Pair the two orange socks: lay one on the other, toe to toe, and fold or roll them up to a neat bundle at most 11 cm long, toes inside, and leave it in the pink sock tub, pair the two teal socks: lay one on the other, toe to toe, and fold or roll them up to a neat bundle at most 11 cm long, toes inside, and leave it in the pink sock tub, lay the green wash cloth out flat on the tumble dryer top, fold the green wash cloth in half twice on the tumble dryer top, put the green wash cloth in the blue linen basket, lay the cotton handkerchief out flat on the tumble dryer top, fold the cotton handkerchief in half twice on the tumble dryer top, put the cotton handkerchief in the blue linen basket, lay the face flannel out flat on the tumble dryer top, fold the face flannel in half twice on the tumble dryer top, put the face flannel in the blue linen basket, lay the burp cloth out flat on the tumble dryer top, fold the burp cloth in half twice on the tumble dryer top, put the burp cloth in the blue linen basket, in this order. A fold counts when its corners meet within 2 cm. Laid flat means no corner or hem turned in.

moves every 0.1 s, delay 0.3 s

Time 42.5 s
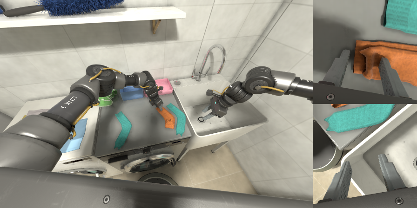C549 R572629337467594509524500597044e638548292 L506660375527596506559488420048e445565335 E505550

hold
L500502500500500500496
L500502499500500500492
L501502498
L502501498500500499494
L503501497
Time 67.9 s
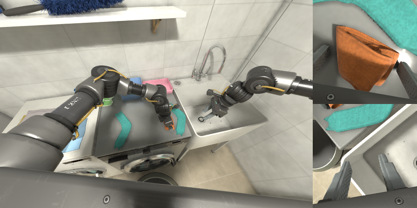C549 R572629337467594508524500597044e639547292 L523660339525597507528500404110e450566334 E505550

L501500500500499500497
L502500501
L503500501
L503499500500501500497
hold
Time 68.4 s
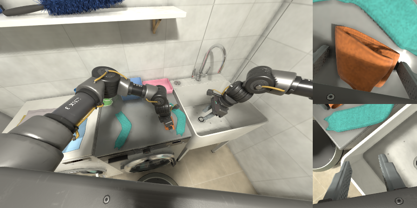C549 R572629337467594508524500597044e639547292 L523661339525597507528500404110e450566334 E505550

L500500500500500500497
hold
L500500500500500500497
hold
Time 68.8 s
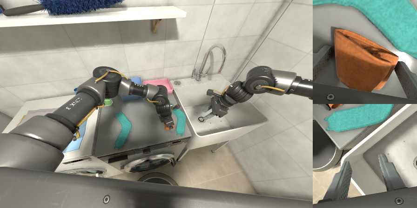C549 R572629337467594508524500597044e639547292 L524661340525597507528500404104e451566334 E505550

L500500500500500500497
hold
hold
L500499500500500500497
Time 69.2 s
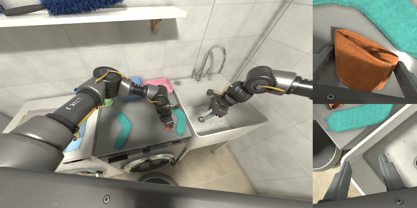C549 R572629337467594508524500597044e639547292 L524661340525597507528500404098e452567334 E505550

hold
L500500500500500500497
hold
L500500499500500500497
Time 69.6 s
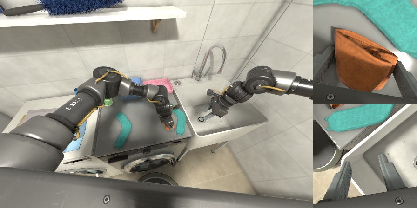C549 R572629337467594508524500597044e639547292 L524661340525597507528500404092e451567334 E505550

hold
hold
hold
L500500500501500500497
